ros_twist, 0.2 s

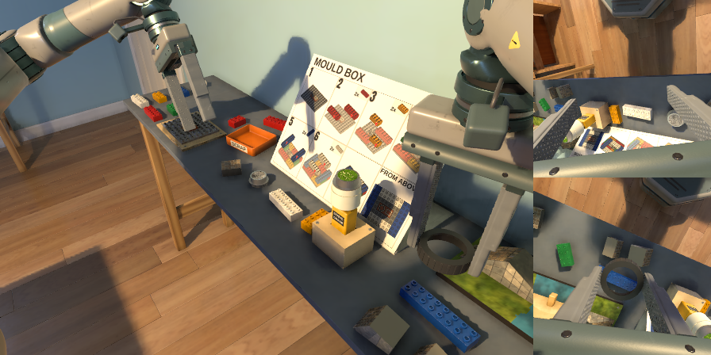R 628 -49 233, -2 0 -100, -45 90 1, 58. L 447 419 232, 9 -50 -86, -17 84 -51, 128. Camera 342 -256 559, 27 77 -58, 92 -38 -6

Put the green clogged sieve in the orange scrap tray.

right_twist: {linear: {x: 0.000, y: 0.000, z: 0.000}, angular: {x: 0.00, y: 0.00, z: 0.00}}
right_gripper: {position: 0.049}
left_twist: {linear: {x: 0.080, y: -0.106, z: 0.004}, angular: {x: -0.05, y: 0.00, z: -0.27}}
left_gripper: {position: 0.128}
